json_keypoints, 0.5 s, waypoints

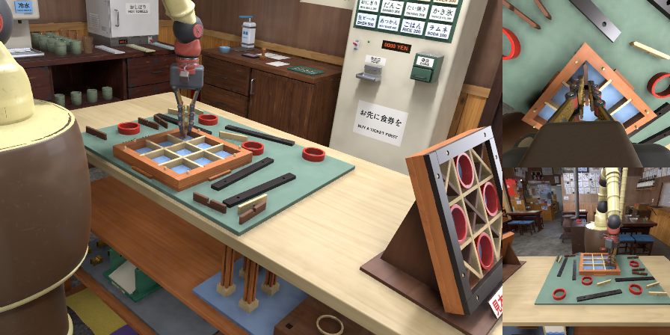R 554 9 75, 0 0 -100, 71 -70 0, 7. Base. Camera -249 -889 507, 71 56 -42, 65 -76 8
{"arm": {"points": [553.8, 8.3, 195.4, 544.3, 18.2, 75.4, 563.6, -0.9, 75.4]}, "base": [0.0, 0.0, 0.000]}

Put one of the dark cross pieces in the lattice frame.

{"arm": {"points": [554.8, 8.5, 194.0, 547.7, 16.1, 74.0, 562.0, 2.0, 74.0]}}
